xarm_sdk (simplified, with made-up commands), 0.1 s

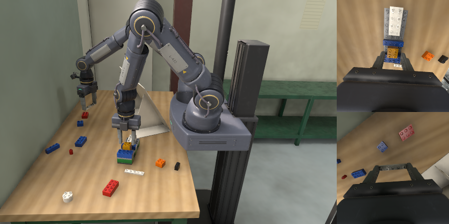R 602 -167 917, 0 0 -100, -39 -92 0, 79. L 373 144 888, 1 0 -100, -99 17 -1, 44. Base. Camera 272 997 1439, -7 -90 -43, -100 6 4
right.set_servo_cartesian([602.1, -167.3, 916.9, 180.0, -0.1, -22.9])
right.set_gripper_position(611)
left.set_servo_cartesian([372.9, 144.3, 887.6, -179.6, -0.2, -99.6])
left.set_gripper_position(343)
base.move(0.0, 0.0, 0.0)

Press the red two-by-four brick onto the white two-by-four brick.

right.set_servo_cartesian([602.2, -167.3, 916.7, 179.9, -0.1, -22.9])
right.set_gripper_position(534)
left.set_servo_cartesian([372.8, 144.6, 898.0, -179.7, -0.2, -99.6])
base.move(0.1, -0.1, 0.0)
